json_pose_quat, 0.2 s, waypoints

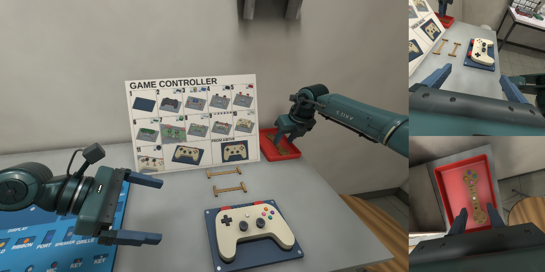R 655 -293 45, 29 5 -96, 16 -99 0, 44. L 327 97 126, 14 -85 -50, -99 -16 0, 110. Base. Head 0 36. Camera 117 0 449, 81 0 -58, 0 -100 0
{"right": {"position": [0.655, -0.293, 0.045], "rotation": [0.011, -0.986, -0.080, -0.149], "gripper": 0.044}, "left": {"position": [0.327, 0.097, 0.126], "rotation": [0.323, 0.660, -0.561, 0.381], "gripper": 0.110}, "base": [0.000, 0.000, 0.000], "head": [-0.001, 0.620]}

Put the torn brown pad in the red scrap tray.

{"right": {"position": [0.636, -0.298, 0.072], "rotation": [0.011, -0.987, -0.076, -0.144], "gripper": 0.059}}
